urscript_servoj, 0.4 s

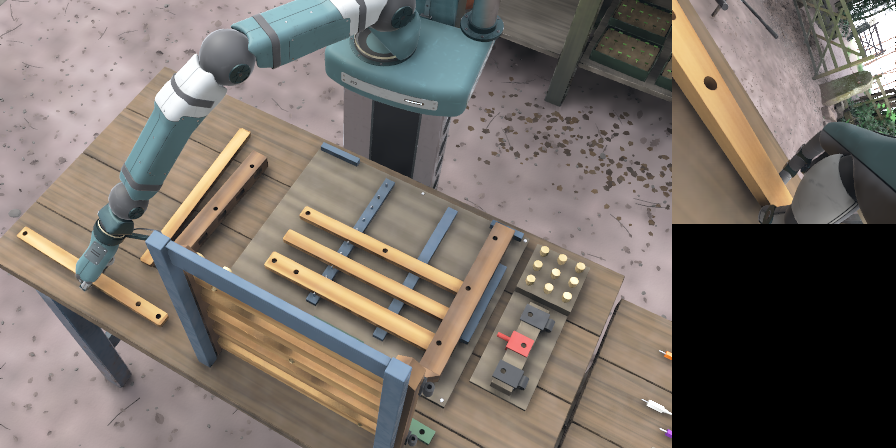R joints 35 78 62 -2 -32, 652 -416 22, -5 -35 -94, 99 -17 1, 13, tips 15 27 124, 16 67 125, 6 44 66. Torso joints 796. Base. Camera 1111 349 1397, -48 -21 -85, -39 92 0
servoj([0.6055, 1.3670, 1.0840, -0.0422, -0.5572])
rq_move(219)
set_thumb([0.015, 0.027, 0.124])
set_index([0.016, 0.067, 0.125])
set_middle([0.006, 0.044, 0.066])
set_torso([0.796])
set_base([0.000, 0.000, 0.0000])

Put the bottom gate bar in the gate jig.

servoj([0.5699, 1.1244, 1.4558, -0.1105, -0.6895])
rq_move(255)
set_thumb([0.016, 0.040, 0.121])
set_index([0.017, 0.055, 0.122])
set_middle([0.006, 0.045, 0.062])
set_base([0.000, 0.000, -0.0002])
